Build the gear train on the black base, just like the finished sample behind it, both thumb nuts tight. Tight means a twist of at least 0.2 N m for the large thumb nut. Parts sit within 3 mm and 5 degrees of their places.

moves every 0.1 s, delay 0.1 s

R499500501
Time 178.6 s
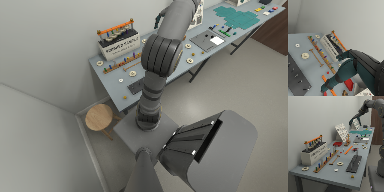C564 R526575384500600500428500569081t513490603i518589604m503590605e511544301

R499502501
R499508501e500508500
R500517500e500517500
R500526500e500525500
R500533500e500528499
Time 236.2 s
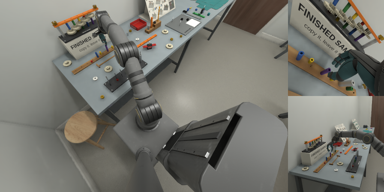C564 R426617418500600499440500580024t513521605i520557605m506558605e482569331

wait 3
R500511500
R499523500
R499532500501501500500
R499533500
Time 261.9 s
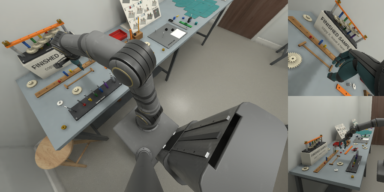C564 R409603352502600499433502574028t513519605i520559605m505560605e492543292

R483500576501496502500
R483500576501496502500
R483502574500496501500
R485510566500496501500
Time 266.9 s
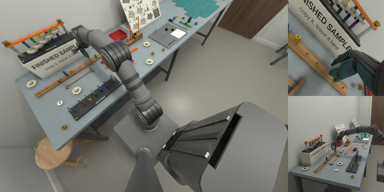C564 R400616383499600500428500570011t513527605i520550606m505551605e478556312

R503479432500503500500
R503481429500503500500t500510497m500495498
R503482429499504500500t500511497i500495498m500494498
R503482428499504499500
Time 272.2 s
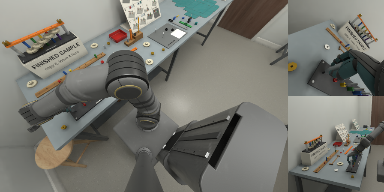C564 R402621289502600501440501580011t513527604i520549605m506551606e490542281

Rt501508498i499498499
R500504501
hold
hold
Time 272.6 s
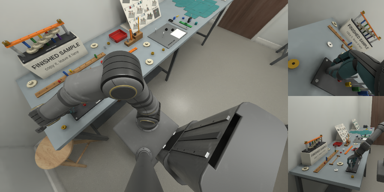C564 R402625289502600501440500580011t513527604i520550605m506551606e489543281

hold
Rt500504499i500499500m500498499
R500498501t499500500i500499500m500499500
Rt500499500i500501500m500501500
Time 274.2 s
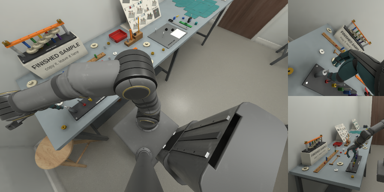C564 R402603289502600501440501580028t512519604i520559605m506560606e496541280

hold
B504501500
B515504500
B530508501
R498501502 B543511501
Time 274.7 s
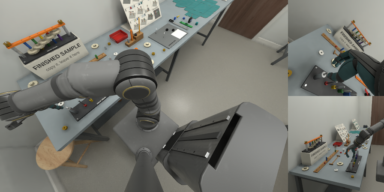C564 R398603291502600501440500580028t512519604i520559605m506560606e491541282

B552513502
B555514502
B552514502
B544512501
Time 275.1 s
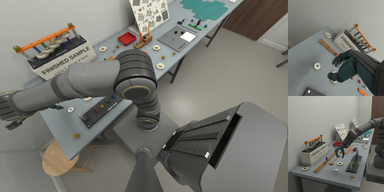C563 R399600291502600501439501579028t512519604i520559605m506560606e493538284

B532509500
B516504500
hold
hold
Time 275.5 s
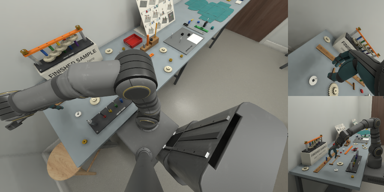C564 R402609288502600501441501580028t512519604i520559605m506560606e496547279

hold
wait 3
Rt500499500i500501500
Rt500494501i499507501m499495497
Rt500485502i497518502m498481483
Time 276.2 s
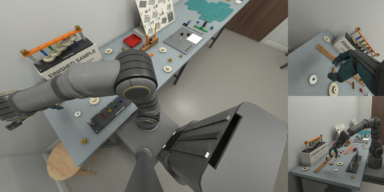C563 R403607294502600501440501580028t512519604i520560605m506560606e497544285

Rt500476500i495523500m499479470
Rt500476498i494522497m501484464
Rm501493476
Rm501498486
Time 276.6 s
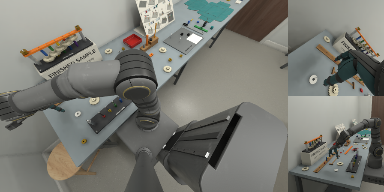C563 R403607294502600501440501580054t512495605i515585605m505537572e497544285

Rm500500494
hold
hold
R492490505503494499500t500507501i499491502
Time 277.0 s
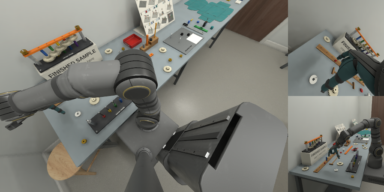C563 R403607294502600501440501580060t512490603i513588604m505537563e497544285

R483483510506488498500t500512501i499486502
R469488517509482496500t501514501i500484501
R459499522510478496500t500512500i500488500
R452510526511477495500t500511500i500490500
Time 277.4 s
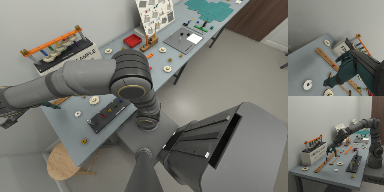C563 R398603296504600507431498572040t513502605i513574606m505537563e494545286

R449515529511476495500t500506500i500495500
R447517529512475496500t500505500i500495500
R447518529512475496500t500503500
R447519530512475496500t500503500
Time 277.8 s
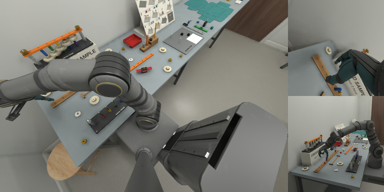C563 R380608306506597522413495549028t513511605i513566605m505537563e479550290

R447519530512475496500t500501500i500498500
R447519530512475496500t500505499i500494499m500500499
R447519529511475496500t500501500i500498500
R448519529511475496500t500501500i500501500
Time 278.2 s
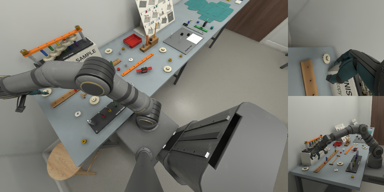C563 R364614315504594535403495524022t513515604i513562605m505537562e466559295

R449520529511475496500
R455526526512476496500m500500501
R463532522511477497500
R476530515508483498500
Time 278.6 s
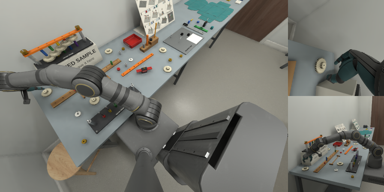C563 R349621323499589546400499498024t513514605i513564605m505537562e454573301

R487523509
R495513504
hold
hold
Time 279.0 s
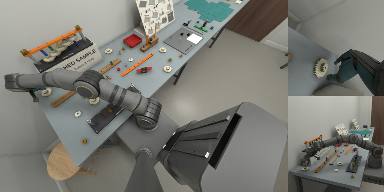C563 R346626325495587549401500489024t513514605i513564605m505537563e452578302

hold
hold
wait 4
R501503501500493500500
R501505501500487500500
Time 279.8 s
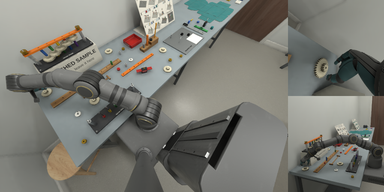C563 R346627325494587549401500488024t513514605i513564605m505537563e452578302

R502507501500484500500
R501508501500484501500
R501515501
R501520501
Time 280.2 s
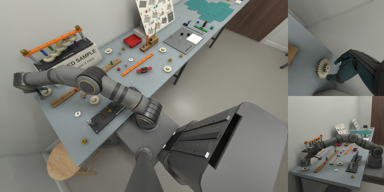C563 R346630326486587548404500472024t513514605i513564605m505537563e454577307

R501518501
R501511500500499500500
hold
hold
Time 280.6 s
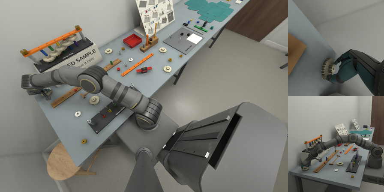C563 R346634326485587548404500471024t513514605i513564605m505537563e454578308

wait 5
R501499500
hold
hold
hold
Rt500503500i500497500
Rt500505500i500495500
Rt500505500
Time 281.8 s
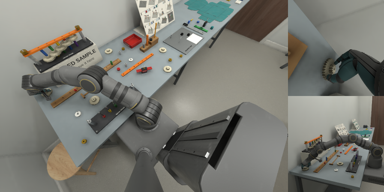C563 R346634325485587548404500470021t513516605i513562605m505537563e454578308

Rt500505500i500495500
Rt500504500i500495500
Rt500504500i500495500
Rt500505500i500495500
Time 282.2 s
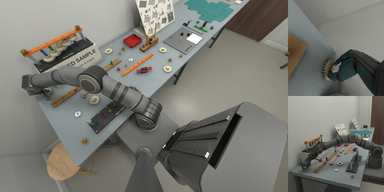C563 R346634325485587548404500470014t513520605i513557606m505537563e454578308

Rt500502499i500498499
Rt501506498i501494498m500500498
Rt501509497i501491497m500500497
R500498501i501491498
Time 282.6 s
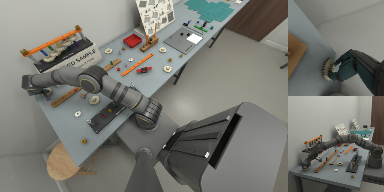C563 R346634325485587548404500470012t513522604i513556605m505537561e454578308

R500493501m500500497
R501486500500499500500t500505499i501494499m500500497
R504472497500497500500
R509459493500494500500m500500497
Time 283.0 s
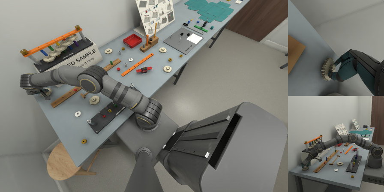C563 R346631325485587548405500470012t513522604i513556605m505537558e454577308

R520457482500491500500
R532464472500490500500
R541479462500489500500t500507499i500493498m500500498
R546493457500489500500t501508498i501491497m500500498
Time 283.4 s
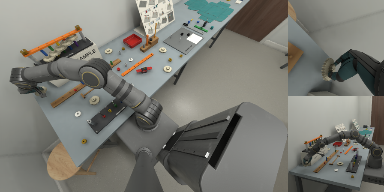C563 R353620318480586546408500461012t513522604i513556605m505537555e463566308

R549503454500488499500t501510498i501489497m500500498
R550508454500488499500t501512497i502489497m500501498
R550510454499488499500t501514496i502487496
R548514456499489499500t501515496i502486496
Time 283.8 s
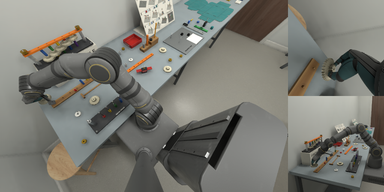C563 R367621304474586544414500449011t513523604i513555605m505538553e475555304

R540524463499490499500
R530533473500491499500
R518533485500493499500
R509525492
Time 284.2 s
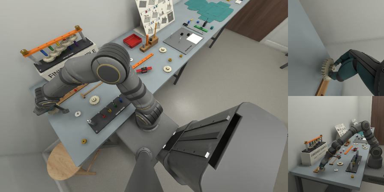C563 R377629294470586541419500441011t513523604i513555605m505538553e480551300

R504515497499498500500t500509497i501491497
R502507499t500505499i501495499
hold
Rm500500501
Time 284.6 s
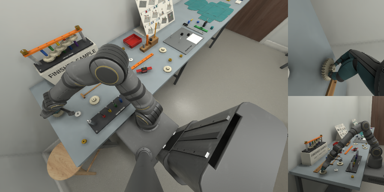C563 R378633293470587540420500439012t513522604i513555605m505538553e479552300

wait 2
R500500501
R500501501
R500503501
R500504501
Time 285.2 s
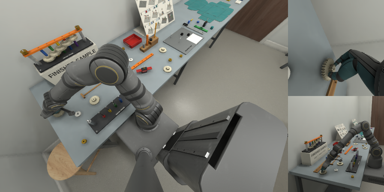C563 R378633293470587540420500439012t513522604i513556605m505538553e479552300

hold
hold
R501501500
hold
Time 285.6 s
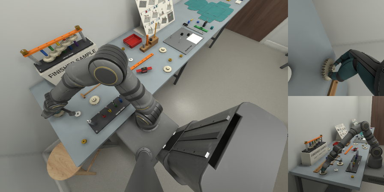C563 R378634293470587540420500439012t513522604i513556605m505538553e479552300

hold
hold
Rt500504499i500495499
Rt500501500i500498500
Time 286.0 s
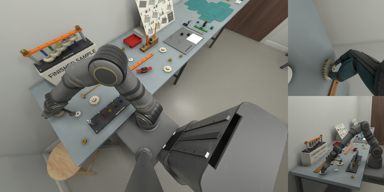C563 R378635293469587540420500439012t513522604i513556605m505538553e479552300

Rt500499500i500501500
Rt500499500i500501500
Rt500498500i500502500
Rt500497500i500502500
Rt500494500i500506500m500500501
Rt500493500i500507500m500499504
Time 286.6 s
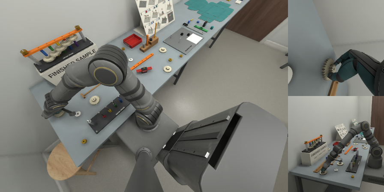C563 R378635293470587540420500439018t513518604i513559606m505538554e479552300

Rt500495500i500506500m500498506
Rm500499506
Rm500500505
hold
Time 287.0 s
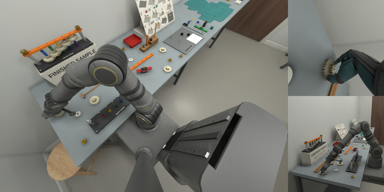C563 R378635293470587540420500439025t512513604i513565606m505537560e479552300

R500497501m500500502
R501486500
R502473499
R503464497
